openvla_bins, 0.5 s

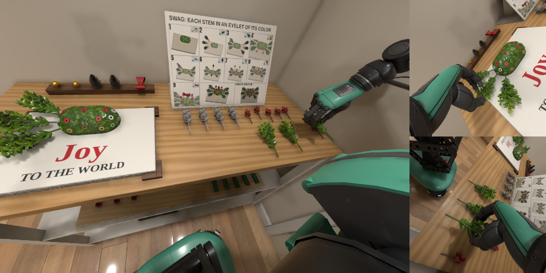R 395 -54 482, 5 56 82, -98 19 -7, 31, tips 15 20 124, 24 64 126, 6 68 125, -10 41 58, -21 41 52. L -465 -54 270, -13 57 81, -21 79 -58, 22, tips 15 -28 124, 24 -65 126, 6 -65 125, -10 -40 66, -22 -39 60. Base. Head -30 36. Camera 1159, 14 -63 -76

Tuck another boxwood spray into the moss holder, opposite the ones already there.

66 137 71 128 127 129 43 128 131 128 128 127 128 128 127 128 127 129 127 128 129 127 128 128 128 128 128 128 60 128 128 128 128 128 128 128 128 128 128 128 128 128 128 128 128 128 128 128 128
